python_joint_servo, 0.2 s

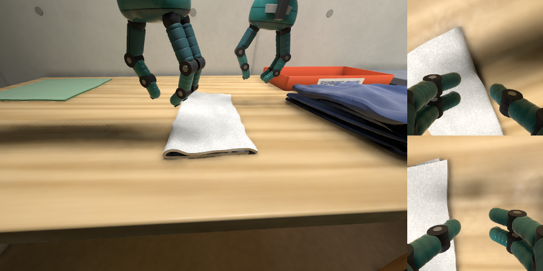R joints 104 54 -69 87 -89 86 -34, 575 -126 83, 5 9 -100, 0 -100 -9, 29, tips 0 -24 145, 12 23 147, -12 23 147. L joints 105 50 -69 117 87 -92 -24, 426 58 84, 7 0 -100, 41 91 3, 29, tips 0 24 146, 12 -23 146, -12 -23 146. Torso joints 402. Base. Head 0 32. Camera 188 0 151, 85 0 -53, 0 -100 0
right.servo_j([1.815, 0.941, -1.211, 1.515, -1.550, 1.499, -0.592])
right.gripper.move(0.029)
right.move_thumb(0.000, -0.024, 0.145)
right.move_index(0.012, 0.023, 0.147)
right.move_middle(-0.012, 0.023, 0.147)
left.servo_j([1.827, 0.875, -1.200, 2.047, 1.523, -1.607, -0.419])
left.gripper.move(0.029)
left.move_thumb(0.000, 0.024, 0.146)
left.move_index(0.012, -0.023, 0.146)
left.move_middle(-0.012, -0.023, 0.146)
torso.move(0.402)
base.move(0.000, 0.000, 0.000)
head.move(0.001, 0.559)

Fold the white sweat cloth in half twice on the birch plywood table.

right.servo_j([1.830, 0.880, -1.218, 1.400, -1.562, 1.497, -0.645])
right.gripper.move(0.030)
right.move_middle(-0.012, 0.022, 0.147)
left.servo_j([1.843, 0.805, -1.209, 2.038, 1.524, -1.626, -0.235])
left.gripper.move(0.030)
left.move_thumb(0.000, 0.024, 0.145)
